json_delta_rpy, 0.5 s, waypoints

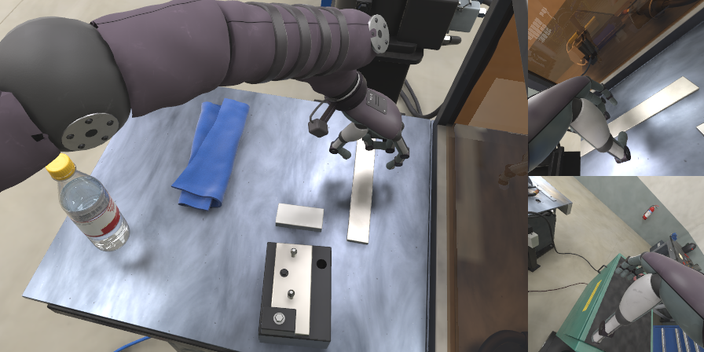R 475 -326 465, 0 0 -100, 100 0 0, 114, tips 15 -24 137, 21 109 141, 4 109 141, -13 110 136, -28 111 118. L 579 711 38, 0 3 -100, -100 -5 0, 38, tips 15 -9 125, 15 -88 141, 6 -35 80, -9 -32 70, -22 -32 63. Camera 518 250 639, -15 54 -83, 97 23 -2

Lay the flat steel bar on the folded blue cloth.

{"right": {"position": {"x": 0.2, "y": 0.1, "z": 0.0}, "rotation": {"roll": 0.0, "pitch": -0.1, "yaw": 0.0}}, "left": {"position": {"x": 4.4, "y": -1.0, "z": -0.8}, "rotation": {"roll": -1.6, "pitch": -0.7, "yaw": 0.1}, "grip": 0.24, "thumb": {"thumb_x": 0.0, "thumb_y": -2.6, "thumb_z": -2.7}, "index": {"index_x": 0.0, "index_y": 14.8, "index_z": -14.3}, "middle": {"middle_x": 0.0, "middle_y": 0.0, "middle_z": 1.0}, "ring": {"ring_x": 0.0, "ring_y": 0.0, "ring_z": -1.0}, "little": {"little_x": 0.0, "little_y": 0.0, "little_z": 0.6}}}
